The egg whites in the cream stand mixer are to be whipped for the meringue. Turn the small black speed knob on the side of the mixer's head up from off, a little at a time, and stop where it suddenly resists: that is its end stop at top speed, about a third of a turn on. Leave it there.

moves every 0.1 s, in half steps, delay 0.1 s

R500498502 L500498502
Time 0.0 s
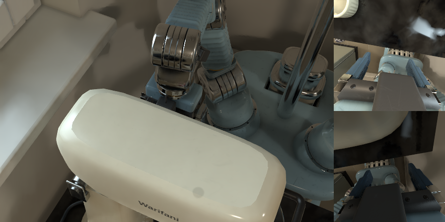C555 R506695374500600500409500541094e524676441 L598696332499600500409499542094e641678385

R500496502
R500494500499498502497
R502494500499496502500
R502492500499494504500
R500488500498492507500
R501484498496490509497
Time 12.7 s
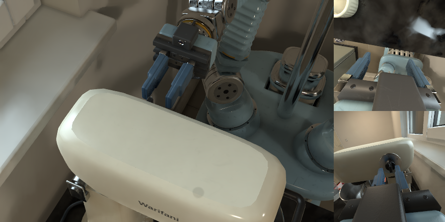C555 R498640350459500409409499541029e558674467 L598696332499600500409499542094e641678385

R492498494
R494498493500500500495
R496498493
R496498493
R497498495
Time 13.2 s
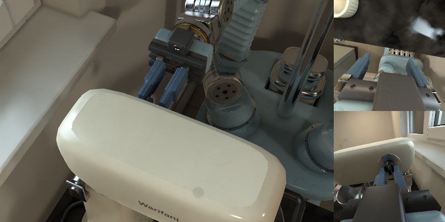C555 R496640348458500409409499542024e556674465 L598696332499600500409499542094e641678385

hold
R498498500
R498496500498500500497
hold
R500498502
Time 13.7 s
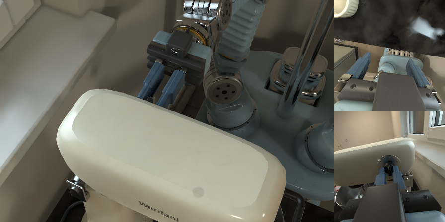C555 R496640347458500409409499542021e555674464 L598695332499600500409499542094e641678385

hold
hold
hold
R503494503500500500495
hold
R503494503500500500495
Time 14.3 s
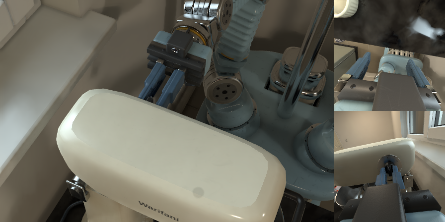C555 R496640347458500409409499542016e556674465 L598695332499600500409499542094e641678385

R500496502500500500495
R500496502500500500496
R500496502500500500497
R502496501500500500497
hold
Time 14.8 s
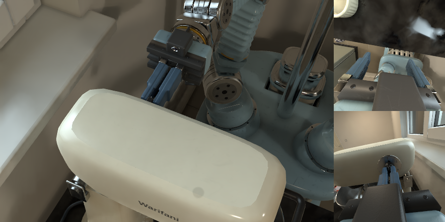C555 R496640347458500409409499542009e556674464 L598695332499600500409499542094e641678385

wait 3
R502496501497500495500
R502496501495500489500
R502496501495500487500
R502496501492500485500
R502496501492500485500
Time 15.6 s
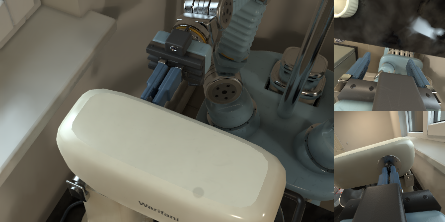C555 R496640347458500409409509542009e557674464 L598695332499600500409499542094e641678385

R502496501492500485500
R502496501492500485500
R502496501492500485500
R502496501492500485500
R502496501492500485500
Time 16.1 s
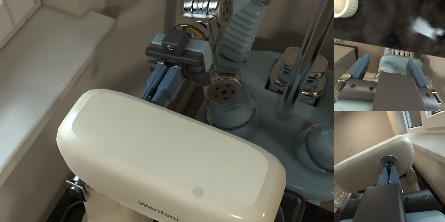C555 R496640347458500409412523541009e558674463 L598695332499600500409499542094e641678385

R502496501492500485500
R502496501495500487500
R502496501496500493500
hold
hold
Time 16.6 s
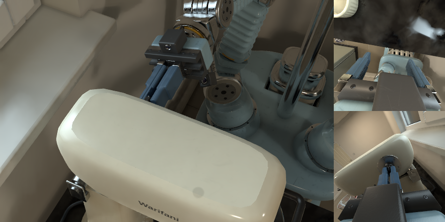C555 R496640347458500409414533539009e558674463 L598695332499600500409499542094e641678385

R502496501497500495500
R502496501493500489500
R502496501492500485500
R502496501492500485500
R502496501492500485500
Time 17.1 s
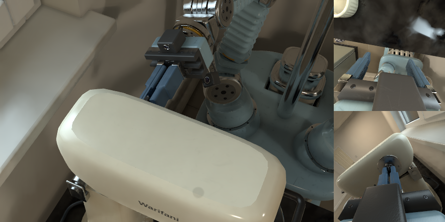C555 R496640347458500409418543538009e559674462 L598695332499600500409499542094e641678385

R502496501492500485500
R502496501492500485500
R502496501493500487500
R502496501493500487500
R502496501492500485500
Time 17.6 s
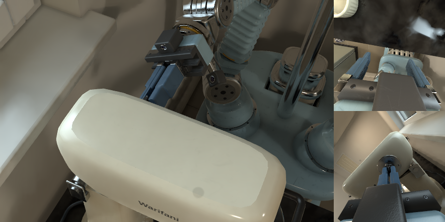C555 R496640347458500409424555535009e560674462 L598695332499600500409499542094e641678385

R502496501492500485500
R502496501493500487500
R502496501496500491500
hold
hold
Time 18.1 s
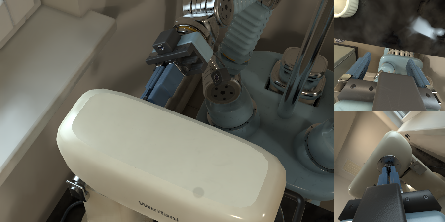C555 R496640347458500409430564532009e561674461 L598695332499600500409499542094e641678385

hold
R502496501497500495500
R502496501493500489500
R502496501493500487500
R502496500493500487500
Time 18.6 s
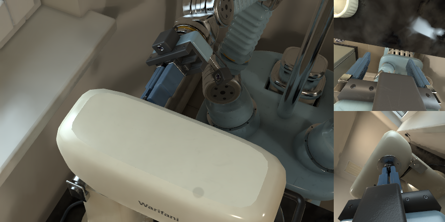C555 R496640347458500409434569530009e561674461 L598695332499600500409499542094e641678385

R502496501492500485500
R500496502492500485500
R500496502492500485500
R500496502492500485500
R500496502492500485500
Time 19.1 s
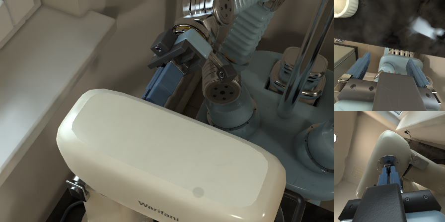C555 R496640347458500409444579526009e562674460 L598696332499600500409499542094e641678385

R500498502492500485500
R500498502493500487500
R500498502495500487500
R500498502496500491500
hold
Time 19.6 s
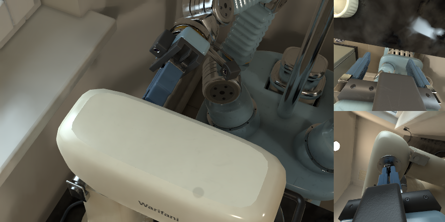C555 R496640347458500409453586521009e563675459 L598696332499600500409499542094e641678385

hold
hold
R500498502497500495500
R500498502495500489500
R500498502494500485500
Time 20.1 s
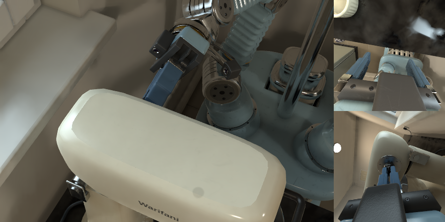C555 R496640347458500409457588519009e563675459 L598696332499600500409499542094e641678385

R500498502492500485500
R500496502492500485500
R500496502494500485500
R500496502494502485500
R500496502492502485500
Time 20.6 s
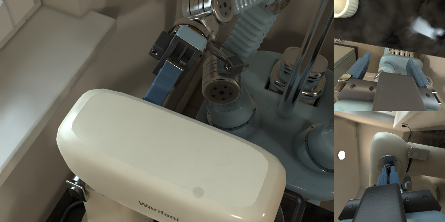C555 R496640347458500409469594514009e565675457 L598696332499600500409499542094e641678385

R500496502492500485500
R500496502492500485500
R500496502493500487500
R500496502493500487500
R500496502496500491500
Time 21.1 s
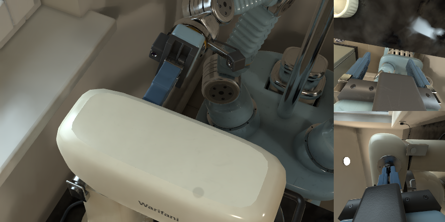C555 R496640347458500409482598508009e566675457 L598695332499600500409499542094e641678385

hold
hold
hold
R500498502497500495500
R500498502495500489500
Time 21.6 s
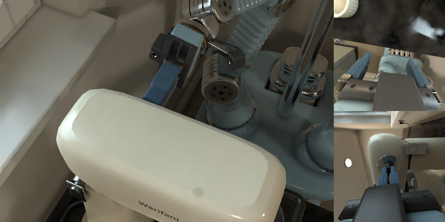C555 R496640347458500409484599507009e566675456 L598695332499600500409499542094e641678385

R500498502492500485500
R500498502492500485500
R500498502492500485500
R500498502494500485500
R500498502494500485500
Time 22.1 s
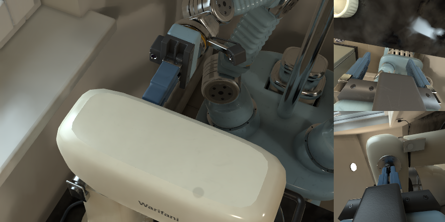C555 R496640347458500409498600501009e567676455 L598695332499600500409499542094e641678385

R500498502494500485500
R500498502492500485500
R500498502492500485500
R500498502494500485500
R500498502495500487500
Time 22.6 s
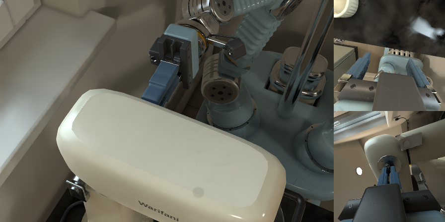C555 R496640347458500409511599495009e568676454 L598696332499600500409499542094e641678385

R500498502496500491500
hold
hold
hold
hold
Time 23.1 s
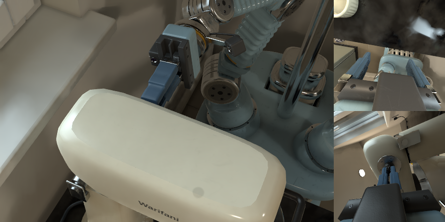C555 R496640347458500409515599493009e568676454 L598696332499600500409499542094e641678385

hold
hold
hold
hold
hold
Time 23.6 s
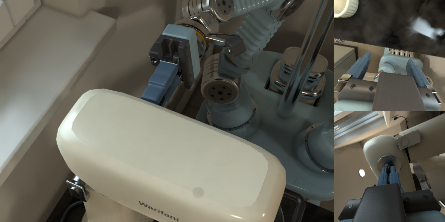C555 R496640347458500409515599493009e568676454 L598696332499600500409499542094e641678385

hold
hold
hold
hold
hold
